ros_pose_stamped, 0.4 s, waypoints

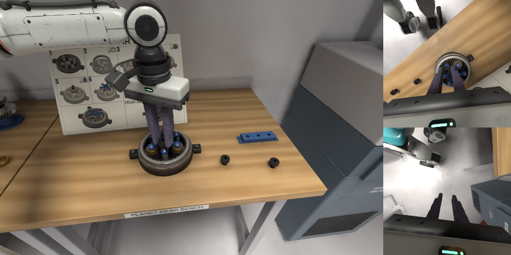R 302 -312 968, 0 0 -100, 99 10 0, 30. L 431 225 951, 0 0 -100, -1 100 0, 25. Base. Head 22 40. Camera 149 32 1272, 71 29 -65, 38 -93 0
right_pose: {position: {x: 0.3022, y: -0.3116, z: 0.9679}, orientation: {x: 0.670, y: 0.742, z: 0.001, w: 0.002}}
right_gripper: {position: 0.0303}
left_pose: {position: {x: 0.4307, y: 0.2254, z: 0.9510}, orientation: {x: -0.003, y: 1.000, z: 0.002, w: 0.001}}
left_gripper: {position: 0.0246}
base: {forward: 0.0000, left: 0.0000, turn_left: 0.000}
head: {pan: 0.387, tilt: 0.702}

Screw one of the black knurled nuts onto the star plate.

right_pose: {position: {x: 0.3022, y: -0.3116, z: 0.9679}, orientation: {x: 0.673, y: 0.739, z: 0.000, w: 0.001}}
left_pose: {position: {x: 0.4298, y: 0.2255, z: 0.9404}, orientation: {x: 0.050, y: 0.999, z: 0.002, w: 0.001}}
left_gripper: {position: 0.0000}
head: {pan: 0.386, tilt: 0.702}
